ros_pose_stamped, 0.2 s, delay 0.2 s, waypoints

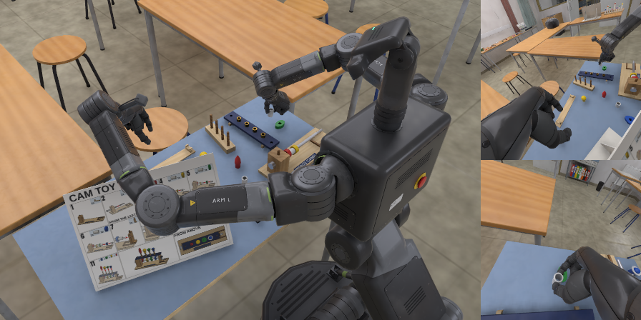R 571 -215 820, 34 5 -94, -32 -93 -17, 7, tips 15 32 124, 16 62 125, 7 45 62, -10 43 56, -22 42 51. L 537 329 1051, -22 -26 -94, -77 64 0, 23, tips 15 -21 124, 15 -73 125, 6 -43 74, -10 -40 66, -22 -39 60. Base. Camera -320 740 1878, 52 -46 -72, -67 -74 0
right_pose: {position: {x: 0.5707, y: -0.2146, z: 0.8198}, orientation: {x: -0.969, y: 0.177, z: -0.166, w: 0.055}}
right_gripper: {position: 0.0069}
right_thumb: {thumb_x: 0.0154, thumb_y: 0.0316, thumb_z: 0.1236}
right_index: {index_x: 0.0160, index_y: 0.0622, index_z: 0.1249}
right_middle: {middle_x: 0.0068, middle_y: 0.0449, middle_z: 0.0623}
right_ring: {ring_x: -0.0104, ring_y: 0.0431, ring_z: 0.0555}
right_little: {little_x: -0.0221, little_y: 0.0420, little_z: 0.0506}
left_pose: {position: {x: 0.5368, y: 0.3292, z: 1.0508}, orientation: {x: 0.417, y: -0.892, z: 0.073, w: 0.157}}
left_gripper: {position: 0.0229}
left_thumb: {thumb_x: 0.0146, thumb_y: -0.0206, thumb_z: 0.1240}
left_index: {index_x: 0.0148, index_y: -0.0734, index_z: 0.1253}
left_middle: {middle_x: 0.0065, middle_y: -0.0435, middle_z: 0.0737}
left_ring: {ring_x: -0.0098, ring_y: -0.0398, ring_z: 0.0661}
left_little: {little_x: -0.0216, little_y: -0.0390, little_z: 0.0599}
base: {forward: 0.0000, left: 0.0000, turn_left: 0.000}

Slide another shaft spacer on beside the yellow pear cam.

right_pose: {position: {x: 0.5464, y: -0.2271, z: 0.8293}, orientation: {x: -0.961, y: 0.208, z: -0.130, w: 0.125}}
right_gripper: {position: 0.0000}
right_thumb: {thumb_x: 0.0159, thumb_y: 0.0402, thumb_z: 0.1217}
right_index: {index_x: 0.0173, index_y: 0.0522, index_z: 0.1218}
right_middle: {middle_x: 0.0068, middle_y: 0.0449, middle_z: 0.0622}
right_ring: {ring_x: -0.0106, ring_y: 0.0435, ring_z: 0.0554}
right_little: {little_x: -0.0213, little_y: 0.0410, little_z: 0.0514}
left_pose: {position: {x: 0.5371, y: 0.3298, z: 1.0504}, orientation: {x: 0.417, y: -0.892, z: 0.073, w: 0.157}}
left_index: {index_x: 0.0148, index_y: -0.0733, index_z: 0.1253}
left_middle: {middle_x: 0.0064, middle_y: -0.0438, middle_z: 0.0732}
left_little: {little_x: -0.0213, little_y: -0.0390, little_z: 0.0595}
base: {forward: -0.0001, left: -0.0004, turn_left: 0.000}
